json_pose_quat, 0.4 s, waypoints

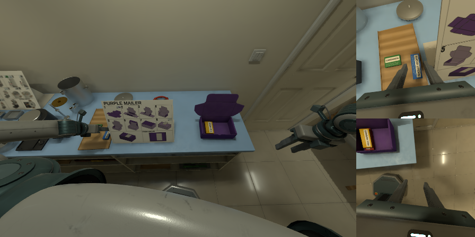R 435 -430 239, 7 0 -100, -1 -100 0, 56. L 421 592 81, 49 9 -87, 18 -98 0, 57. Base. Head 12 54. Camera 125 16 765, 57 12 -81, 21 -98 0
{"right": {"position": [0.435, -0.430, 0.239], "rotation": [0.000, -0.999, 0.006, -0.034], "gripper": 0.056}, "left": {"position": [0.421, 0.592, 0.081], "rotation": [0.023, -0.962, -0.085, -0.259], "gripper": 0.057}, "base": [0.000, 0.000, 0.000], "head": [0.209, 0.941]}

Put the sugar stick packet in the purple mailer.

{"left": {"position": [0.421, 0.591, 0.056]}, "head": [0.206, 0.940]}
